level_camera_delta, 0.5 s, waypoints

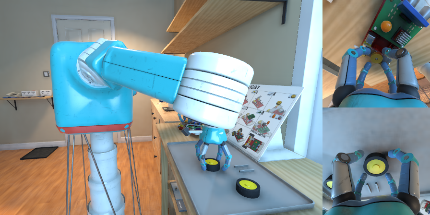R 165 278 519, 0 100 0, 74 0 67, 73, tips 0 -43 123, 43 0 123, 0 43 123, -43 0 123. L 146 241 943, 0 100 0, 25 0 -97, 39, tips 0 27 123, 26 0 123, 0 -26 123, -26 0 123. Base. Camera 1111, 0 17 98, 100 1 0

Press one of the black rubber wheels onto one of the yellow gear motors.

R500500500500500500486t500508500i492500500m500492500r508500500 L500500500500500500485t500490500i492500500m500508500r508500500 B500500500
